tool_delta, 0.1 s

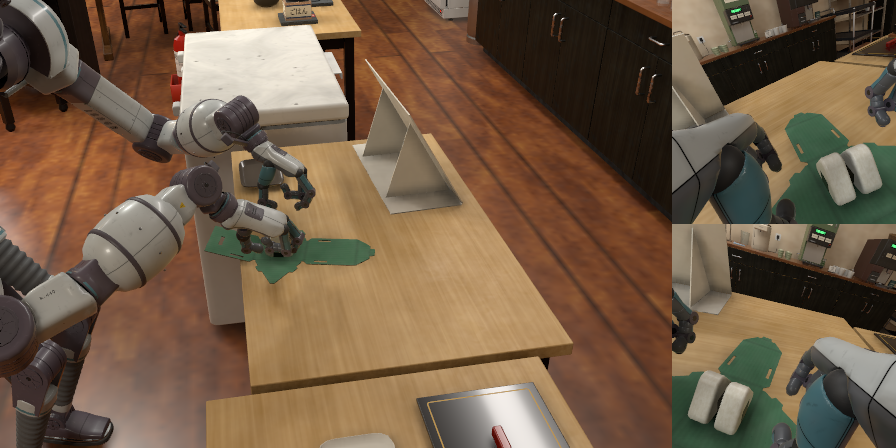R -160 862 1296, 7 96 27, 99 -4 -14, 24, tips 24 27 134, 25 89 135, 9 55 90. L -142 861 1480, 0 96 -28, -99 3 12, 24, tips 24 -27 134, 25 -88 135, 9 -54 91. Base. Camera 1674, -1 52 85, 100 3 0

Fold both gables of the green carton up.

R481502508501493499503t500499499i500503500m500499502 L484500509500491498503t500502500i499497500m500500501 B500500500
